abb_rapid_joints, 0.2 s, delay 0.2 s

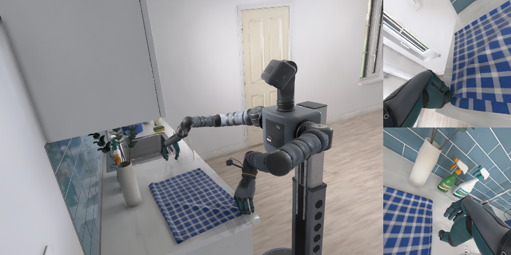R joints 66 60 -54 98 -132 80 -129, 539 -325 133, 8 -3 -100, 94 -34 8, 34, tips 15 22 124, 21 72 126, 4 71 125, -13 72 122, -28 73 109. L joints 93 22 -116 128 56 -102 142, 360 99 16, -1 8 -100, -83 -56 -3, 0, tips 14 -41 125, 20 -53 126, 4 -46 126, -13 -47 122, -28 -50 109. Torso joints 768. Camera 752 790 673, -29 -90 -32, -93 34 -13
T_ROB_R: MoveAbsJ [66.4,60.3,-53.6,98.1,-132.3,80.2,-129.3], vmax, fine, tool0;
T_ROB_R: g_MoveTo 34.2;
T_ROB_R: Set_thumb [14.9,22.3,124.4];
T_ROB_R: Set_index [20.7,71.5,125.6];
T_ROB_R: Set_middle [3.8,71.5,125.4];
T_ROB_R: Set_ring [-12.6,72.1,121.9];
T_ROB_R: Set_little [-27.5,73.4,108.8];
T_ROB_L: MoveAbsJ [93.5,22.3,-116.1,128.2,55.8,-102.0,142.4], vmax, fine, tool0;
T_ROB_L: g_MoveTo 0.0;
T_ROB_L: Set_thumb [14.0,-41.5,125.1];
T_ROB_L: Set_index [20.0,-53.2,126.3];
T_ROB_L: Set_middle [3.9,-46.0,125.6];
T_ROB_L: Set_ring [-12.8,-47.4,121.7];
T_ROB_L: Set_little [-28.0,-49.6,108.9];
Set_torso [768.4];

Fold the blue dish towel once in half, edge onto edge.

T_ROB_R: MoveAbsJ [66.4,60.2,-53.6,97.8,-132.2,80.1,-129.5], vmax, fine, tool0;
T_ROB_R: g_MoveTo 34.5;
T_ROB_R: Set_thumb [14.8,22.4,124.4];
T_ROB_R: Set_index [20.7,72.2,125.7];
T_ROB_R: Set_middle [3.9,71.4,125.2];
T_ROB_R: Set_ring [-12.4,72.4,121.9];
T_ROB_R: Set_little [-28.0,73.1,109.4];
T_ROB_L: MoveAbsJ [93.2,22.1,-116.4,127.9,55.8,-101.9,142.3], vmax, fine, tool0;
T_ROB_L: g_MoveTo 0.4;
T_ROB_L: Set_thumb [19.6,-78.3,104.5];
T_ROB_L: Set_index [18.3,-28.6,114.5];
T_ROB_L: Set_middle [4.7,-37.1,119.2];
T_ROB_L: Set_ring [-12.8,-48.0,121.6];
T_ROB_L: Set_little [-27.9,-49.5,108.9];
